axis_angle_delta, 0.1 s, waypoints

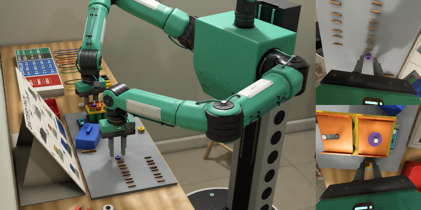R 513 -321 882, 0 0 -100, 100 -6 0, 23. L 592 -4 886, 0 0 -100, 95 -31 0, 28. Camera 1294 1138 1767, -53 -71 -46, -81 59 3

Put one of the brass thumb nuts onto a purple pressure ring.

right position: 0.0 0.0 1.5; rotation: -0.04 -0.04 -1.00 0.5; gripper: 1.8
left position: 0.0 0.0 0.0; rotation: -0.44 -0.27 -0.86 0.5
